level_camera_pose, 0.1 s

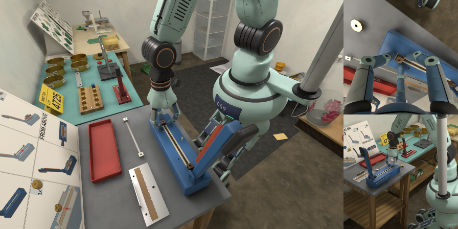R -37 425 434, 0 100 0, 43 0 -90, 28, tips 0 -23 146, 19 11 146, -19 11 146. Base. Camera 498, -1 67 74, 100 2 0
R491606359500600500543500410028t500500500i500500500m500500500 B500500500

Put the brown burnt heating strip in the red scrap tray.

R491607359500600500543500410031t500499500i501501501m498501501
